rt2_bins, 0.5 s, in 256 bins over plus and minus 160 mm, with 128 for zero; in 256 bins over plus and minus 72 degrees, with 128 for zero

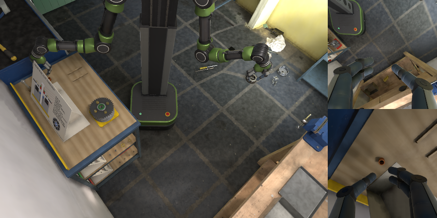R 178 -753 952, 16 0 -99, 4 100 1, 26, tips 0 -22 146, 12 21 146, -12 21 147. L 308 582 1130, 0 0 -100, 4 100 0, 40, tips 0 29 145, 12 -28 147, -12 -28 146. Base. Camera 1049 -57 2176, -44 7 -89, 2 100 7

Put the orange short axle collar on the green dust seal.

0 127 127 111 128 128 128 202 128 128 128 128 128 128 128 128 128 128 128 128 128 128 128 174 128 128 128 128 128 128 128 128 128 128 128 128
